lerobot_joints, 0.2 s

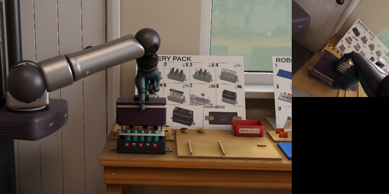R joints 63 82 107 98 -47 87 -59, 452 4 149, 0 0 -100, -17 99 0, 66, tips 14 6 125, 24 87 125, 6 88 125, -10 43 56, -22 42 50. Torso joints 568. Base. Camera 734 -1326 475, -20 96 -22, 98 20 1
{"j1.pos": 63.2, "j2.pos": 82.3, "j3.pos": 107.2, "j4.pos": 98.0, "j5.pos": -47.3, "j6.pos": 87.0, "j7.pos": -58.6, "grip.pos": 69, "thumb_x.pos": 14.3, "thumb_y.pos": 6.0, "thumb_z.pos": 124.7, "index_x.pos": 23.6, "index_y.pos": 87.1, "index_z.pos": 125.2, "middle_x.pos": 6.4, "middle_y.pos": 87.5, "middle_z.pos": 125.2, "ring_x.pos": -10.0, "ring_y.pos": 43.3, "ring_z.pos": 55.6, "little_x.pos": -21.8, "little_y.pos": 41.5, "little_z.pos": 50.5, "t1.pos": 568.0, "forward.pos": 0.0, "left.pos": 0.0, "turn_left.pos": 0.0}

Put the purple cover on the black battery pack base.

{"j1.pos": 63.9, "j2.pos": 84.6, "j3.pos": 104.1, "j4.pos": 99.8, "j5.pos": -49.6, "j6.pos": 84.5, "j7.pos": -60.1, "grip.pos": 54, "thumb_x.pos": 15.9, "thumb_y.pos": 33.8, "thumb_z.pos": 121.5, "index_x.pos": 22.6, "index_y.pos": 72.7, "index_z.pos": 124.3, "middle_x.pos": 5.6, "middle_y.pos": 74.0, "middle_z.pos": 123.2, "ring_x.pos": -10.1, "ring_y.pos": 43.5, "ring_z.pos": 55.5, "little_x.pos": -21.1, "little_y.pos": 40.7, "little_z.pos": 51.2, "t1.pos": 568.1, "forward.pos": -0.1, "left.pos": 0.0, "turn_left.pos": 0.0}
